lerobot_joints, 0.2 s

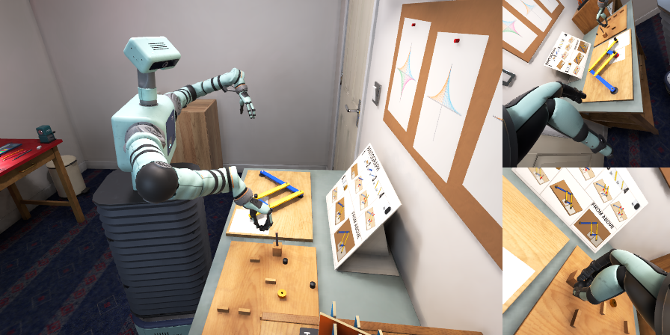R joints 59 92 -77 134 55 -76 118, 416 -336 107, 0 -1 -100, 95 -33 0, 9, tips 13 26 104, 18 47 106, 3 47 105. L joints 20 85 5 106 140 -93 -9, 420 369 273, 0 0 -100, -50 87 0, 81, tips 13 10 103, 18 -89 104, 3 -90 105. Torso joints 245. Base. Camera 348 -1105 734, 5 88 -46, 100 -8 -5
{"right_j1.pos": 59.0, "right_j2.pos": 91.6, "right_j3.pos": -76.7, "right_j4.pos": 133.7, "right_j5.pos": 55.3, "right_j6.pos": -75.7, "right_j7.pos": 118.0, "right_grip.pos": 11, "right_thumb_x.pos": 12.8, "right_thumb_y.pos": 26.3, "right_thumb_z.pos": 104.4, "right_index_x.pos": 17.8, "right_index_y.pos": 47.4, "right_index_z.pos": 105.6, "right_middle_x.pos": 2.8, "right_middle_y.pos": 47.4, "right_middle_z.pos": 104.9, "left_j1.pos": 19.9, "left_j2.pos": 84.9, "left_j3.pos": 5.1, "left_j4.pos": 106.2, "left_j5.pos": 139.7, "left_j6.pos": -92.9, "left_j7.pos": -8.7, "left_grip.pos": 100, "left_thumb_x.pos": 12.8, "left_thumb_y.pos": 10.3, "left_thumb_z.pos": 103.3, "left_index_x.pos": 17.8, "left_index_y.pos": -89.0, "left_index_z.pos": 104.3, "left_middle_x.pos": 3.4, "left_middle_y.pos": -89.5, "left_middle_z.pos": 105.2, "t1.pos": 245.0, "forward.pos": 0.0, "left.pos": 0.0, "turn_left.pos": 0.0}

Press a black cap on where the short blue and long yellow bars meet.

{"right_j1.pos": 60.2, "right_j2.pos": 90.1, "right_j3.pos": -76.0, "right_j4.pos": 134.1, "right_j5.pos": 55.9, "right_j6.pos": -73.4, "right_j7.pos": 112.1, "right_grip.pos": 0, "right_thumb_x.pos": 14.5, "right_thumb_y.pos": 36.7, "right_thumb_z.pos": 101.6, "right_index_x.pos": 17.7, "right_index_y.pos": 39.6, "right_index_z.pos": 102.9, "right_middle_x.pos": 3.2, "right_middle_y.pos": 44.4, "right_middle_z.pos": 103.5, "left_j1.pos": 19.9, "left_j2.pos": 84.9, "left_j3.pos": 5.0, "left_j4.pos": 106.2, "left_j5.pos": 139.7, "left_j6.pos": -92.9, "left_j7.pos": -8.7, "left_grip.pos": 100, "left_thumb_x.pos": 12.8, "left_thumb_y.pos": 10.3, "left_thumb_z.pos": 103.3, "left_index_x.pos": 17.8, "left_index_y.pos": -89.0, "left_index_z.pos": 104.3, "left_middle_x.pos": 3.4, "left_middle_y.pos": -89.5, "left_middle_z.pos": 105.3, "t1.pos": 245.0, "forward.pos": 0.1, "left.pos": -0.2, "turn_left.pos": 0.0}
